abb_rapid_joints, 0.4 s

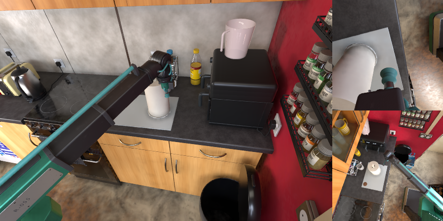R joints -61 102 173 192 -2 -100 60, 462 723 1179, 4 1 -100, 0 -100 -1, 40. Torso joints 703. Camera 661 49 1752, -22 69 -69, 97 22 -9
MoveAbsJ [-60.7,101.5,172.6,192.4,-1.6,-100.1,60.3], vmax, fine, tool0;
g_MoveTo 40.0;
Set_torso [703.3];

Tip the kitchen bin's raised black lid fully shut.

MoveAbsJ [-54.8,98.8,173.4,192.6,-2.9,-96.3,54.4], vmax, fine, tool0;
